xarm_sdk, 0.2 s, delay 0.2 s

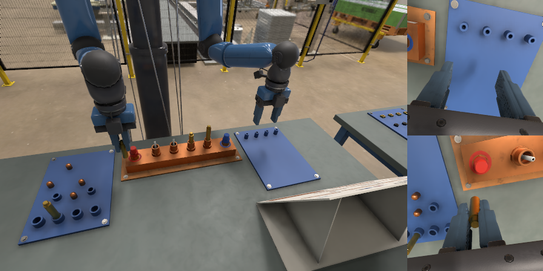R 459 -111 133, 0 -1 -100, -1 100 -1, 15. L 407 366 124, 1 0 -100, -1 100 0, 60. Base. Camera 912 -15 539, -72 22 -65, 25 97 5
right.set_servo_cartesian([459.3, -110.5, 132.9, -179.6, 0.1, -179.4])
right.set_gripper_position(139)
left.set_servo_cartesian([407.2, 366.4, 124.1, 179.9, 0.3, -179.3])
left.set_gripper_position(542)
base.move(0.0, 0.0, 0.0)

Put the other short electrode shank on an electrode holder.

right.set_servo_cartesian([427.4, -12.8, 138.2, -180.0, -0.1, -179.4])
right.set_gripper_position(58)
left.set_servo_cartesian([407.3, 366.5, 124.0, 180.0, 0.3, -179.3])
